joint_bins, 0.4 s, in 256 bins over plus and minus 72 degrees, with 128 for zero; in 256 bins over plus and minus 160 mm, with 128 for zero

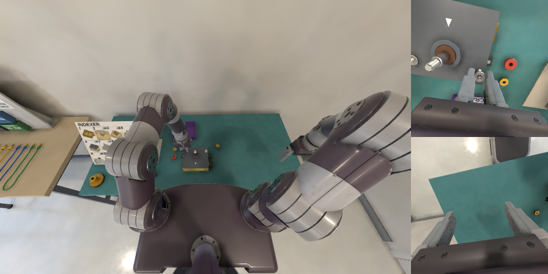R joints 45 -6 34 112 0 40 -45, 267 -393 305, 0 0 -100, 0 100 0, 94. L joints -9 35 40 89 1 16 10, 419 130 94, 0 0 -100, -2 100 0, 21. Torso joints 867. Base. Head 0 57. Camera 12 -1 870, 54 0 -84, 0 -100 0

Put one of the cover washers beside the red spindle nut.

128 128 128 128 128 128 128 255 139 117 133 141 128 122 117 41 128 128 128 128 128 128
